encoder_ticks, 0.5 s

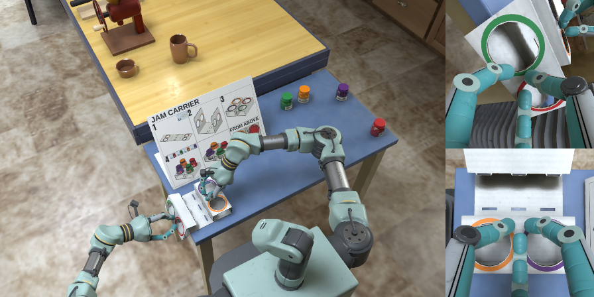R joints 84 31 -87 102 -102 71 -104, 487 7 881, -1 55 -83, 88 -39 -27, 11, tips 0 -15 147, 13 7 147, -9 5 145. L joints 59 57 -79 90 -49 61 -110, 482 162 827, 2 -93 -36, 0 -36 93, 22, tips 0 15 146, 20 -5 147, -21 -4 147. Torso joints 280. Base. Camera -232 274 2143, 55 -25 -79, -45 -89 -3
3009,2396,1061,3206,893,2852,866,11,0,-15,147,13,7,147,-9,5,145,2722,2691,1147,3066,1495,2743,796,22,0,15,146,20,-5,147,-21,-4,147,280,0,0,2048

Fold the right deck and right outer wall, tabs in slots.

3002,2396,1056,3202,890,2852,865,41,0,-15,147,14,7,147,-48,26,152,2733,2699,1143,3068,1487,2748,807,25,0,22,148,8,-19,144,-5,-18,143,280,0,0,2048
